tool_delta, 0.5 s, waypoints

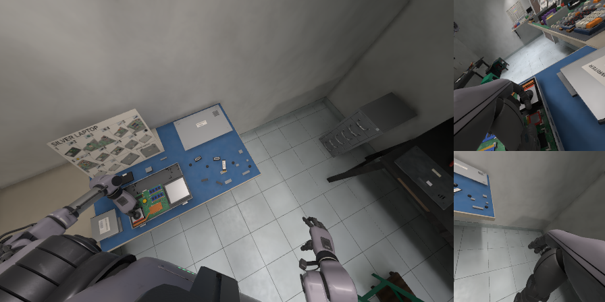R 335 733 -96, 0 100 0, 32 0 95, 96, tips 15 -12 123, 26 105 124, 5 106 125, -16 106 122, -40 102 103. L -511 883 17, -2 100 0, -62 -1 79, 16, tips 16 -25 109, 23 -67 111, 5 -44 64, -12 -42 57, -28 -39 53. Base. Head 19 69. Camera 1709, 0 93 36, 100 0 0

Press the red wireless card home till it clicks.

R500500500 L496521502490496500497t500498500i500501499m500501508r500502507l500501506 B500500500
